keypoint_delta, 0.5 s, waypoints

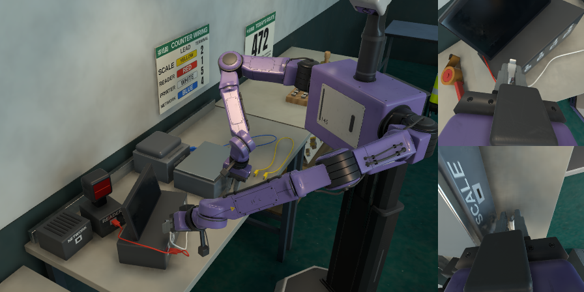R 58 961 1266, -14 99 7, 90 16 -40, 18. L -138 862 949, -62 65 44, 77 41 48, 16. Base. Camera 992, 1 52 85, 100 -1 0

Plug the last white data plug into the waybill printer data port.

R497512502501500499501500499 L501500500487493492512507507 B500500500
